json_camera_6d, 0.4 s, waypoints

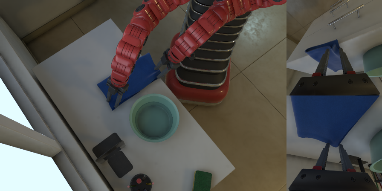R -133 29 1189, -25 61 75, 81 56 -18, 32. L 67 -105 1231, -43 38 82, 26 92 -30, 32. Camera 1169, 0 -31 -95
{"right": {"position": [-0.133, 0.029, 1.189], "rotation": [0.530, -0.558, 0.639, 0.809, 0.558, -0.183], "gripper": 0.032}, "left": {"position": [0.067, -0.105, 1.231], "rotation": [0.867, -0.087, 0.491, 0.260, 0.919, -0.297], "gripper": 0.032}}

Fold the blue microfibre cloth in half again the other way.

{"right": {"position": [-0.146, -0.006, 1.142], "rotation": [0.502, -0.571, 0.649, 0.830, 0.529, -0.176], "gripper": 0.032}, "left": {"position": [0.073, -0.124, 1.200], "rotation": [0.876, 0.072, 0.477, 0.172, 0.878, -0.448], "gripper": 0.056}}
